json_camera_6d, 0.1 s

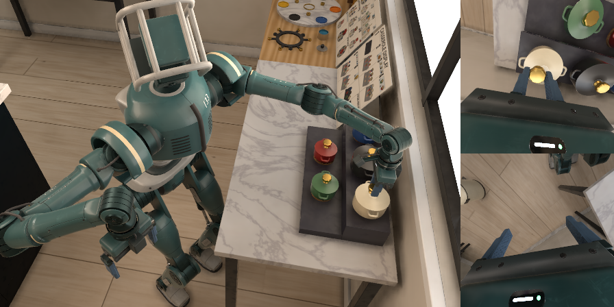R -230 243 971, -1 66 75, 63 -58 52, 110. L 440 104 1233, -1 66 75, 15 -74 66, 31. Base. Camera 1216, 1 -66 -75
{"right": {"position": [-0.230, 0.243, 0.971], "rotation": [-0.778, -0.476, 0.411, 0.629, -0.581, 0.517], "gripper": 0.110}, "left": {"position": [0.440, 0.104, 1.233], "rotation": [-0.988, -0.121, 0.094, 0.153, -0.740, 0.655], "gripper": 0.031}, "base": [0.000, 0.000, 0.000]}

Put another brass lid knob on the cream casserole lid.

{"right": {"position": [-0.230, 0.243, 0.971], "rotation": [-0.778, -0.476, 0.410, 0.629, -0.581, 0.517], "gripper": 0.110}, "left": {"position": [0.451, 0.094, 1.242], "rotation": [-1.000, -0.010, -0.004, 0.005, -0.749, 0.662], "gripper": 0.001}, "base": [0.000, 0.000, 0.000]}
